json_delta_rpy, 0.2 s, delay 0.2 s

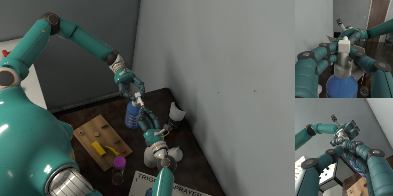R 459 -94 1039, 27 96 4, 80 -20 -57, 0, tips 0 -9 145, 12 7 146, -12 8 146. L 482 -21 1044, -18 -98 4, -98 18 0, 13, tips 0 15 145, 12 -15 147, -12 -14 146. Base. Camera -138 -643 2300, 42 39 -82, 78 -62 11

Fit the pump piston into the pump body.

{"right": {"position": {"x": 1.2, "y": 3.5, "z": 0.6}}, "left": {"grip": 0.00}}
